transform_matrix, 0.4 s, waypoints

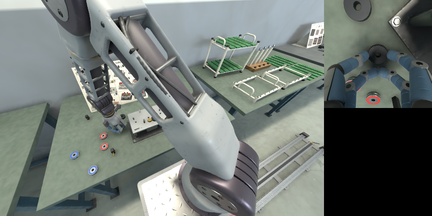R 696 262 17, 0 0 -100, -64 -77 0, 33, tips 18 -24 146, 18 25 146, -18 7 140, -18 -7 140. Base. Head -24 48. Camera 269 158 593, 61 -27 -74, -41 -91 0
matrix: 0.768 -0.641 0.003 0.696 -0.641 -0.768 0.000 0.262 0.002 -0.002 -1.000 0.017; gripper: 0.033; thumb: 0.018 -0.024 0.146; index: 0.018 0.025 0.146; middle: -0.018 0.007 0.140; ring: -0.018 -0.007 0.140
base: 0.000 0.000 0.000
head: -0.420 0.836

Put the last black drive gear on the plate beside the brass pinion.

matrix: 0.784 -0.620 0.004 0.691 -0.620 -0.784 0.001 0.253 0.003 -0.003 -1.000 0.070; gripper: 0.019; thumb: 0.018 -0.022 0.145; index: 0.018 0.021 0.145; middle: -0.018 0.022 0.145; ring: -0.018 -0.021 0.145
head: -0.423 0.836
